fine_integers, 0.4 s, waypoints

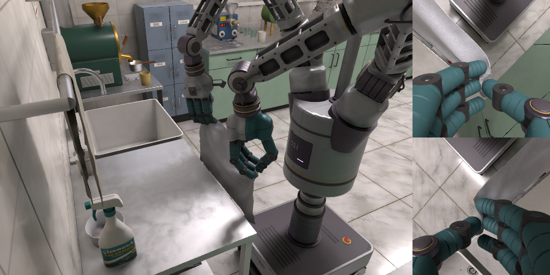R 516 -248 1061, -22 0 -98, 69 71 -16, 0, tips 0 -15 231, 37 4 233, 0 13 236, -37 5 233. L 518 158 1060, -21 0 -98, -69 71 15, 0, tips 0 16 231, 37 -3 233, 0 -12 235, -37 -5 233. Camera 1035 856 1695, -36 -78 -52, -91 42 0
51647,-24780,106145,-11216,-27150,1267,0,0,-1469,23135,3685,398,23264,0,1298,23596,-3685,476,23274,51821,15764,105980,11252,-27231,-1246,0,0,1585,23121,3685,-285,23289,0,-1207,23540,-3685,-491,23284

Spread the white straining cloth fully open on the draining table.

54890,-24862,102315,-11229,-27187,1245,31,0,-713,22802,3685,401,23260,0,373,23227,-3685,443,23258,55036,15939,102179,11260,-27261,-1211,21,0,864,22821,3685,-286,23301,0,-446,23290,-3685,-493,23293
